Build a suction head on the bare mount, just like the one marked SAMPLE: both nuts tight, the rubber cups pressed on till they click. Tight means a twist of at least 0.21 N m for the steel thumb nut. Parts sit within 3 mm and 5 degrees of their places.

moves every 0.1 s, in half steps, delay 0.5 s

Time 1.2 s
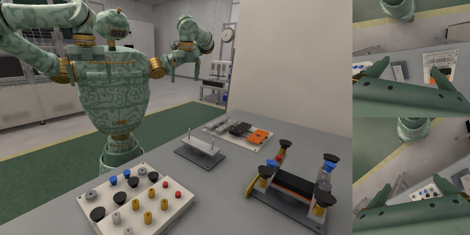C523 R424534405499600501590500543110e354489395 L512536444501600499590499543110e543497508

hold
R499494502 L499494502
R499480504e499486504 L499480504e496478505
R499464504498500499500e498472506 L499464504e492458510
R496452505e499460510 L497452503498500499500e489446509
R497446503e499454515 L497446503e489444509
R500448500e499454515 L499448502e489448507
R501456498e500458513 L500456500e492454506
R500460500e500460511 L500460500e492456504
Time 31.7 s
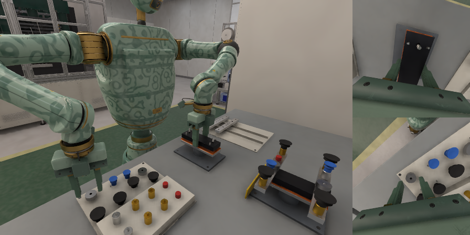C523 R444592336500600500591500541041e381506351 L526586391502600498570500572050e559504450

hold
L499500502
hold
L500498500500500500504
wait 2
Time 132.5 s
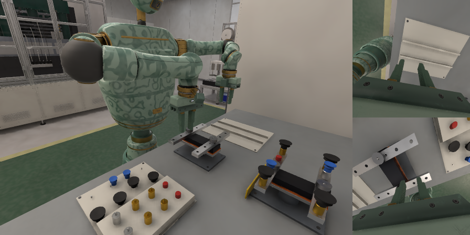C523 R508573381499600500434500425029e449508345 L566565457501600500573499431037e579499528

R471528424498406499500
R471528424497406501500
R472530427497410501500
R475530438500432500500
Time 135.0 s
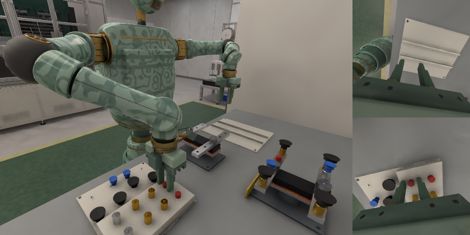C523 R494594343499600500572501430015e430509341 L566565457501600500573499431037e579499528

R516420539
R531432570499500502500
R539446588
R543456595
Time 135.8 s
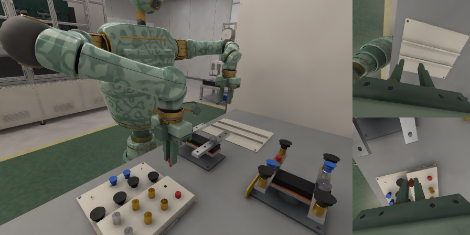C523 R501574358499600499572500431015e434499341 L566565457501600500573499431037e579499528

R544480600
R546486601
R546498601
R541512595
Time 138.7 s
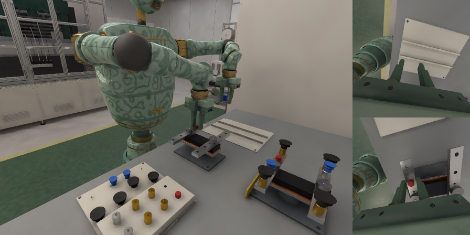C523 R524579409499600499572500431026e475505362 L566565457501600500573499431037e579499528

R470500397
R470508397
R470514398
R470518398
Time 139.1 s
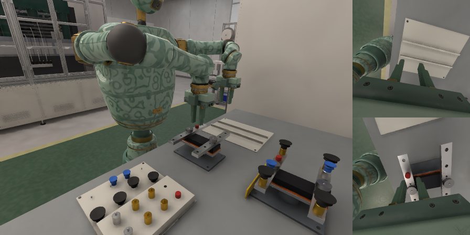C523 R522570402499600499572500431027e469499357 L566565457501600500573499431037e579499528

R470522398
R472524399
R471526401
R471530401
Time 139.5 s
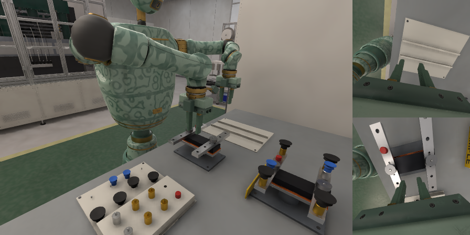C523 R516572380499600500572500431030e455498348 L566565457501600500573499431037e579499528

R471534401
R473536406
R478538424
R483538445
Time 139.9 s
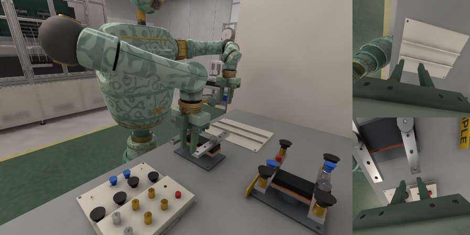C523 R509578355499600500572501431030e443501344 L566565457501600500573499431037e579499528

R492524470
R497506490
hold
hold
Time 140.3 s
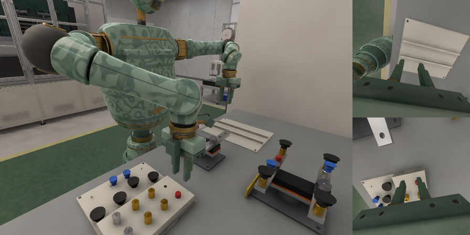C523 R504585338499600501572501431030e438505342 L566565457501600500573499431037e579499528

hold
hold
R501510503
R501520503
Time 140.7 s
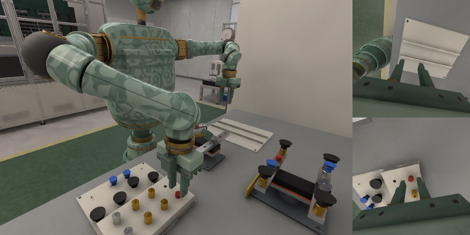C523 R503588334499600500572501431030e437507342 L566565457501600500573499431037e579499528

R499524502
R500518500
R500512500
hold
hold
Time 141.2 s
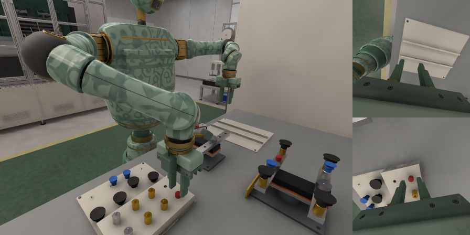C523 R503590334499600500572501431030e438508342 L566565457501600500573499431037e579499528

R500498500500500500480
hold
hold
R499500502
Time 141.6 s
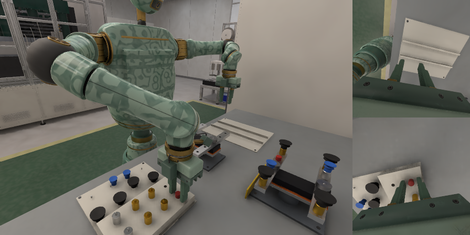C523 R503594334499600500572501431030e439510342 L566565457501600500573499431037e579499528

R499494502500500500494
R499464502
R502432507
R515424529
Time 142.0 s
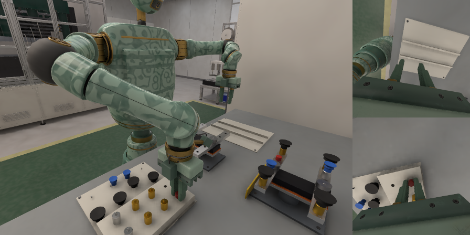C523 R503593334499600500572501431015e439510342 L566565457501600500573499431037e579499528

R531432551
R542444568
R546456575
R548468580
R550474581
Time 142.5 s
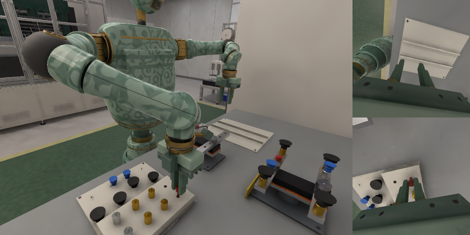C523 R505582337499600500572500431014e438503342 L566565457501600500573499431037e579499528

R550482583
R548492580503498499500
R540506569
R530516548501500498500
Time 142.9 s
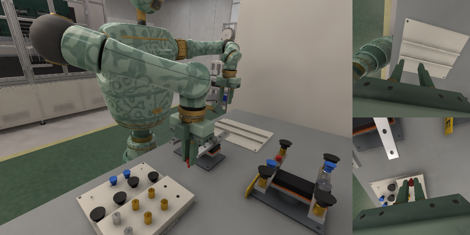C523 R513573350499600500572501431014e447498345 L566565457501600500573499431037e579499528

R515512524
R504504508
R497500501
hold
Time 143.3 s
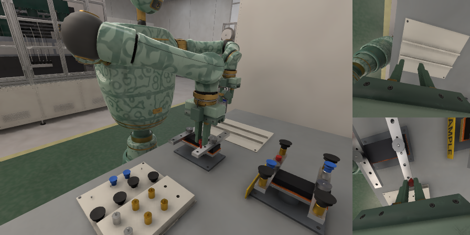C523 R525570369499600500572501431014e458498350 L566565457501600500573499431037e579499528

hold
R499504502
R497508501
R497510501
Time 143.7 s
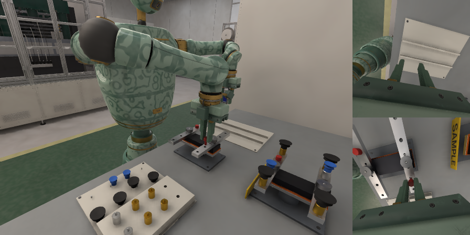C523 R527572372499600500572501431014e461499351 L566565457501600500573499431037e579499528

R498510499
R500512500
R500514500
R500514500
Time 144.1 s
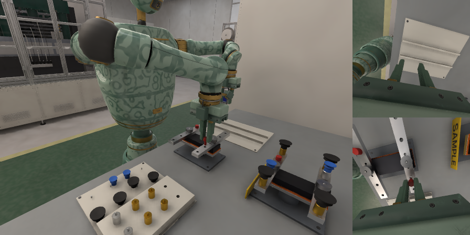C523 R526573373499600500572501431014e461500351 L566565457501600500573499431037e579499528

R497514501
R497510501
R500506500
R500504500
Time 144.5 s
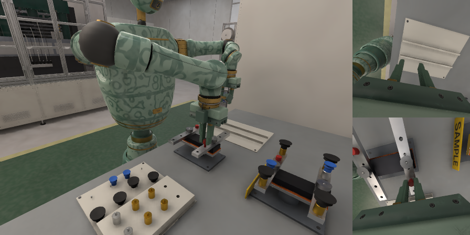C523 R526576373499600500572501431014e461502351 L566565457501600500573499431037e579499528

hold
hold
R497500501500500500512
hold
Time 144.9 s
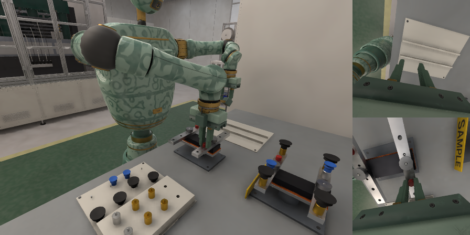C523 R526578373499600500572501431014e461503351 L566565457501600500573499431037e579499528

R500500500
hold
R491484497500498500500
R472460488500494500500
